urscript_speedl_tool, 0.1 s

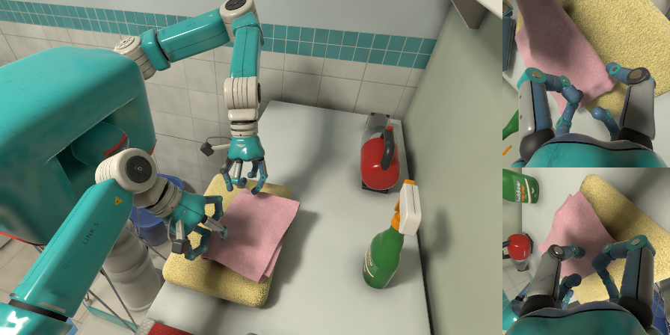R -62 462 329, 60 80 5, -72 50 48, 30, tips 0 -11 119, 19 0 91, 0 33 117, -19 0 91. L -6 466 462, 5 91 -40, -92 20 33, 46, tips 0 45 123, 19 0 91, 0 -15 123, -20 0 91. Camera 568, 0 66 76, 100 0 0

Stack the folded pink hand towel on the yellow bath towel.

speedl(in_tool([-0.007, 0.044, 0.009, 0.51, 0.01, 0.20]), a=5) # right
rq_move(187) # right
set_thumb([0.000, 0.000, 0.000]) # right
set_index([0.000, 0.000, 0.000]) # right
set_middle([0.000, 0.010, 0.009]) # right
set_ring([0.000, 0.000, 0.000]) # right
speedl(in_tool([0.000, 0.000, 0.000, 0.00, 0.00, 0.00]), a=5) # left
rq_move(161) # left
set_thumb([0.000, 0.000, 0.000]) # left
set_index([0.000, 0.000, 0.000]) # left
set_middle([0.000, 0.000, 0.000]) # left
set_ring([0.000, 0.000, 0.000]) # left
